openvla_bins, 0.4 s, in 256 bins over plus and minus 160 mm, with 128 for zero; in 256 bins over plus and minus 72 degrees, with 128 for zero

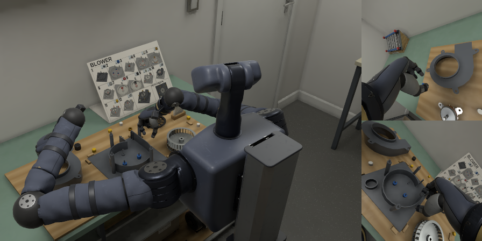R -130 52 1520, -2 82 57, -88 -28 37, 14, tips 15 27 124, 16 67 126, 6 44 73, -10 41 64, -22 40 58. L -439 137 1310, -2 82 57, 99 11 -12, 13, tips 15 -26 124, 15 -66 125, 6 -44 74, -10 -40 66, -21 -39 59. Base. Camera 1050, 2 -82 -57

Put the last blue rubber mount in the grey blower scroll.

184 85 138 128 128 128 36 128 128 128 128 128 128 128 128 129 128 128 129 129 128 129 95 186 119 129 105 111 41 128 129 128 128 126 128 128 128 128 128 128 128 128 128 128 128 128 128
